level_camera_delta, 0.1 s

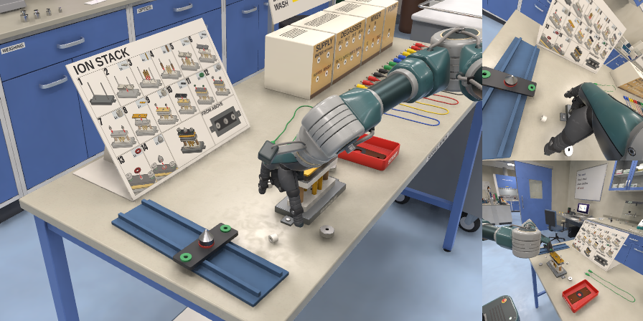R 68 552 804, -1 100 0, -50 0 86, 71, tips 16 -12 123, 15 104 124, 7 43 75, -10 41 66, -22 39 59. Base. Camera 636, 0 50 87, 100 0 0

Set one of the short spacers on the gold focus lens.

R499501500502500497498t500503501i500500500m500501501l500500500 B500500500
